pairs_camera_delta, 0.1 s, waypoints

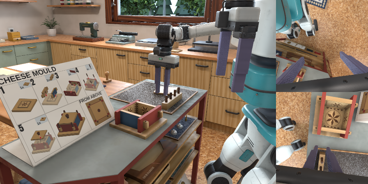R 107 -4 1004, -2 94 34, -82 -21 53, 30. L 227 -35 559, 0 94 34, -8 34 -94, 128. Base. Camera 462, 0 -94 -34

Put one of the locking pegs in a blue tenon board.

R: position x=+12 y=-7 z=+22 rotation rx=+0.1 ry=+0.2 rz=-0.4 | L: position x=+0 y=+0 z=+0 rotation rx=-0.1 ry=+0.0 rz=+0.0 | base forward=-1 left=+0 turn_left=+0.0
